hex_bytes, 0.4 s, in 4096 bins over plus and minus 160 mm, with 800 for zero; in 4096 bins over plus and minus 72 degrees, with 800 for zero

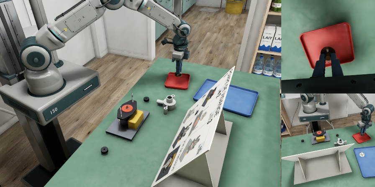R 173 600 1022, 0 100 0, 42 0 91, 12. Camera 674, -3 59 81, 100 4 0

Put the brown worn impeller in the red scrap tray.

8058219BE800800800FFF
